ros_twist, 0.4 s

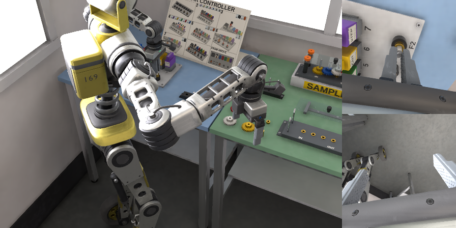R 290 -475 352, 0 0 -100, 0 -100 0, 110. L 282 284 66, 0 0 -100, -78 -62 0, 9. Base. Camera -230 -1254 1232, 26 70 -67, 92 -38 -4

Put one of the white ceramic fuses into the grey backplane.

right_twist: {linear: {x: 0.000, y: 0.000, z: 0.000}, angular: {x: 0.00, y: 0.00, z: 0.00}}
right_gripper: {position: 0.110}
left_twist: {linear: {x: 0.000, y: -0.001, z: -0.031}, angular: {x: 0.00, y: 0.00, z: 0.00}}
left_gripper: {position: 0.000}
cmd_vel: {linear: {x: 0.000, y: 0.000}, angular: {z: 0.000}}
